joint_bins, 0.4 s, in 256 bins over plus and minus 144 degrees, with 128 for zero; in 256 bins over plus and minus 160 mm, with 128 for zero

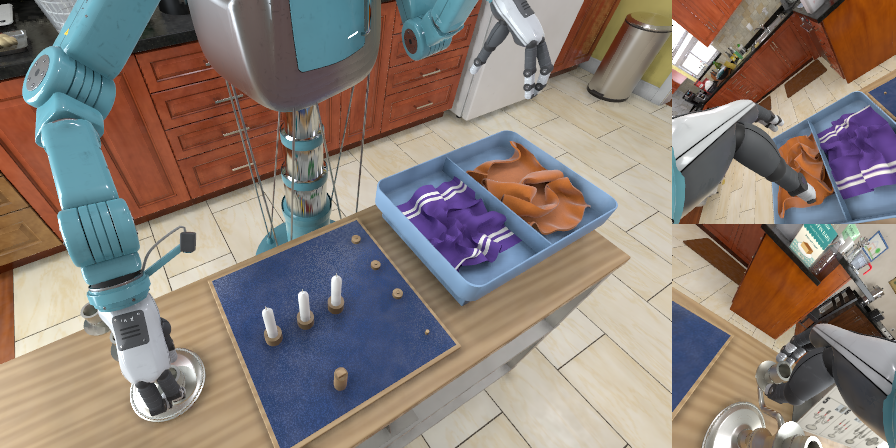R joints 0 52 5 79 42 -51 18, 419 -592 184, -1 0 -100, 90 -43 -1, 38, tips 16 20 124, 24 73 125, 6 73 125. L joints 30 1 -21 123 -3 -114 20, 448 126 372, 0 0 -100, -100 0 0, 96, tips 15 12 123, 21 -106 124, 4 -106 125. Torso joints 479. Base. Camera 702 -559 713, -46 46 -75, 69 72 2

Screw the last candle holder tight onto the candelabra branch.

138 131 122 111 162 124 74 39 129 144 124 127 119 126 128 119 126 128 128 128 128 128 128 128 255 128 128 128 128 128 128 128 128 128 128 128 128 128
